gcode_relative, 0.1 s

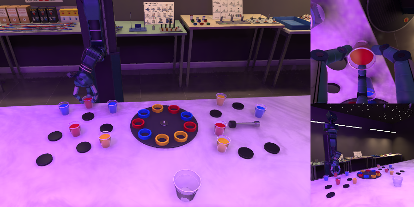R 325 -55 50, 1 0 -100, -49 87 0, 43, tips 0 -31 152, 25 15 153, -25 15 152. Base. Camera 1371 156 671, -83 11 -54, 13 99 0

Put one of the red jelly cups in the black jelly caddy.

G91 G1 X0.0 Y1.0 Z13.9 A0.0 B0.0 C0.2 S27.9
M100 (middle) -0.9 0.4 0.3
